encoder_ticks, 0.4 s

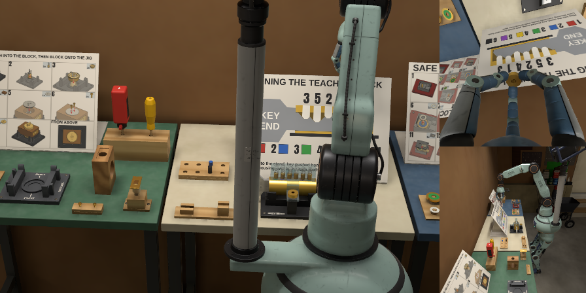R joints 7 18 89 1 65 -57, 519 -55 318, 7 0 -100, 64 76 5, 21, tips 0 -17 146, 17 10 146, -16 10 146. Torso joints 318. Base. Camera -1268 193 1163, 85 5 -53, 7 -100 1
2122,2252,3063,2061,2784,1403,21,0,-17,146,17,10,146,-16,10,146,318,0,0,2048

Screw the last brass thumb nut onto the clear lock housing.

2092,2211,3148,2055,2754,1237,6,0,-9,142,5,3,140,-5,5,141,318,0,0,2048
